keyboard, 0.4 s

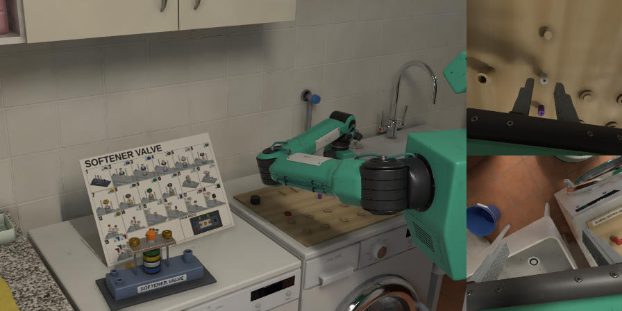R 821 653 1759, 0 100 0, -97 0 -26, 110. L 370 809 1845, 0 100 0, 47 0 -88, 30. Base. Camera 869, 1 37 93, 100 -2 0

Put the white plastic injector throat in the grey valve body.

L> a1 f23 w1
